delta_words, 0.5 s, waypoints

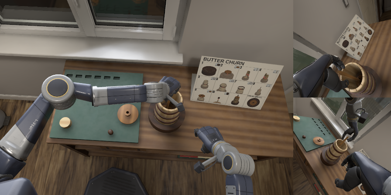R 214 841 159, 0 100 1, -32 -1 95, 29, tips 15 17 124, 15 77 125, 6 44 74, -10 40 66, -21 39 59. L 108 865 374, 0 100 0, -62 0 -78, 36, tips 15 -21 125, 24 -72 125, 7 -73 126, -10 -40 66, -21 -39 60. Base. Camera 1195, 0 92 39, 100 0 0

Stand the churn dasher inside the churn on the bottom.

R right 0 tipaway 0 open 1t500500500i500500500m500500500r500500500l500500500 L left 1 tipaway 0 close 12t500493500i500506500m500508500r500500500l500500500 B500500500
